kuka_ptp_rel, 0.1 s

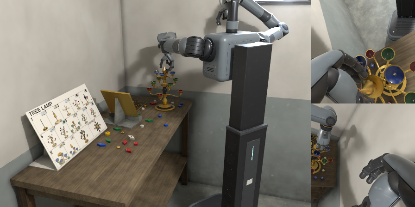R joints 26 94 27 128 104 -97 40, 422 -291 642, 0 1 -100, 99 16 1, 58, tips 17 10 123, 27 84 124, 6 84 124, -13 40 66. L joints 83 18 -62 45 90 -88 -88, 685 29 324, 32 28 -90, 55 72 42, 41, tips 17 -18 123, 26 -75 125, 6 -76 125, -13 -40 66. Torso joints 830. Base. Camera -1132 1181 810, 81 -48 -34, -51 -86 -2

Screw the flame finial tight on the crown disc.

R: PTP_REL {A1 0.39, A2 0.47, A3 -0.24, A4 -0.38, A5 0.37, A6 0.10, A7 -0.11}
R: GRIP(57.3)
L: PTP_REL {A1 0.76, A2 1.02, A3 -2.60, A4 1.33, A5 0.57, A6 2.60, A7 11.42}
L: GRIP(41.5)
SET_torso({t1 -2.3})
